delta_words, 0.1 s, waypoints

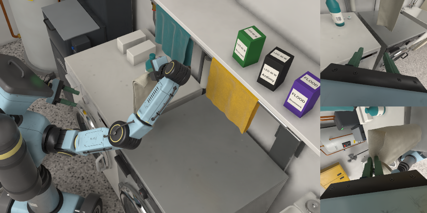R 1 991 996, -42 64 64, 35 77 -54, 7. L -352 1275 1096, 89 45 -2, -6 7 -100, 58. Camera 1422, 3 77 64, 100 -3 0

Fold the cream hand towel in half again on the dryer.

R down 1 near 1 tipaway 0 close 3 L right 0 tipaway 1
